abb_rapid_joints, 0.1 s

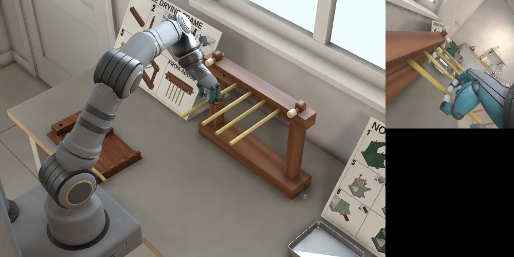R joints 5 33 32 81 127 -96 -53, 504 10 252, 0 -10 -99, -10 -99 10, 2, tips 15 27 90, 16 45 92, 6 37 54. Torso joints 551. Base. Camera -356 -891 1280, 49 56 -67, 74 -67 -2
MoveAbsJ [5.5,32.8,31.6,80.8,127.2,-96.2,-52.6], vmax, fine, tool0;
g_MoveTo 1.6;
Set_thumb [14.7,26.8,90.5];
Set_index [16.1,44.6,92.0];
Set_middle [5.7,37.3,53.7];
Set_torso [551.5];
Set_base [0.0,0.0,0.0];

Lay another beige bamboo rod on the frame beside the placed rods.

MoveAbsJ [5.4,33.0,31.5,80.2,127.0,-96.4,-52.9], vmax, fine, tool0;
g_MoveTo 0.0;
Set_thumb [15.5,31.6,88.6];
Set_index [16.2,40.8,89.6];
Set_middle [5.7,37.3,53.6];
Set_base [0.0,-0.1,0.0];
